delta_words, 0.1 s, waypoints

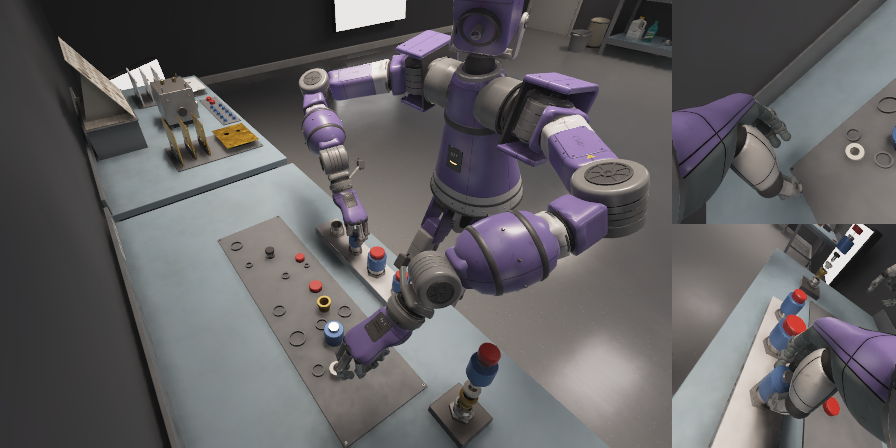R 45 700 770, 1 100 1, 42 1 -91, 30, tips 15 24 124, 25 68 125, 7 69 125, -10 43 56. L 42 626 343, 0 100 -1, 92 0 40, 50, tips 15 -14 125, 24 -79 126, 6 -79 126, -10 -40 66. Base. Camera 789, -1 65 76, 100 2 0

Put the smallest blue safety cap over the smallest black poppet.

R left 1 down 3 cw 30 close 14t504533488i497483494m499483493r500500500 L right 0 close 1t500500500i500500500m500500500r500499500 B499500500
